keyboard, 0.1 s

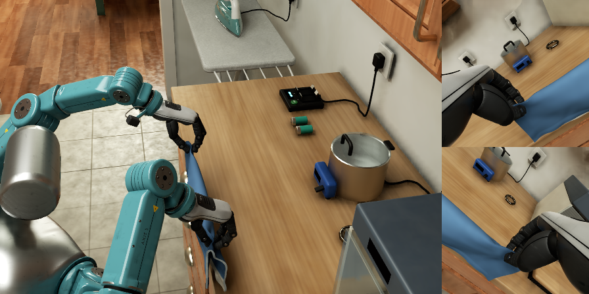R -15 753 702, 2 100 2, 98 -2 20, 2, tips 16 39 124, 21 57 125, 5 56 125. L -75 753 1014, 21 97 -9, -96 19 -19, 3, tips 16 -40 123, 21 -57 125, 4 -58 124. Camera 1806, 0 59 80, 100 0 0

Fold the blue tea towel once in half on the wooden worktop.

R> d14 f6 w3 x2 L> d14 f7 w3 l3 x3
